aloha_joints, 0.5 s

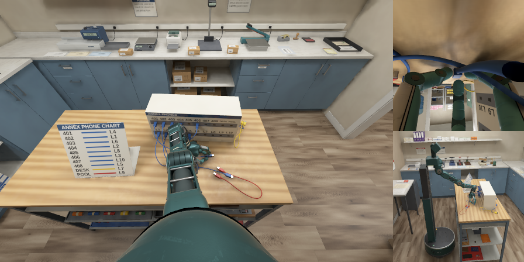R joints -11 47 27 -22 -108 43, 563 -56 22, 18 -72 -67, 91 -14 39, 18, tips 0 -20 152, 17 10 152, -11 6 152. Torso joints 782. Base. Head 0 50. Camera 107 1 773, 64 0 -77, 0 -100 0
[-0.193, 0.822, 0.473, -0.390, -1.876, 0.754, 0.12, 0.000, -0.020, 0.152, 0.017, 0.010, 0.152, -0.011, 0.006, 0.152, 0.782, 0.000, 0.000, 0.000, 0.000, 0.872]

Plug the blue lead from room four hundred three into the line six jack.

[-0.181, 0.814, 0.487, -0.398, -1.877, 0.749, 0.12, 0.000, -0.019, 0.152, 0.017, 0.010, 0.152, -0.011, 0.006, 0.152, 0.782, 0.000, 0.000, 0.000, 0.001, 0.872]
